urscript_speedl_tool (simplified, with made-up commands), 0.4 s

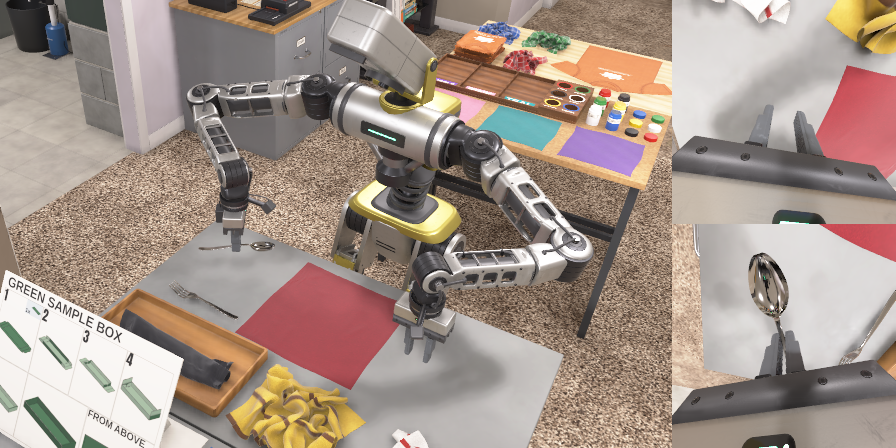R -194 1064 1338, -1 100 1, 2 1 -100, 7. L 216 1025 966, 0 100 0, -86 0 52, 30. Base. Camera 1952, 3 59 80, 100 -5 0

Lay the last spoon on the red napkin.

right: speedl(in_tool([0.052, 0.059, -0.012, 0.00, -0.01, -0.67]), a=5)
right: rq_move(255)
left: speedl(in_tool([0.000, 0.000, 0.000, 0.00, 0.00, 0.00]), a=5)
left: rq_move(185)
set_base([0.000, 0.000, 0.000])
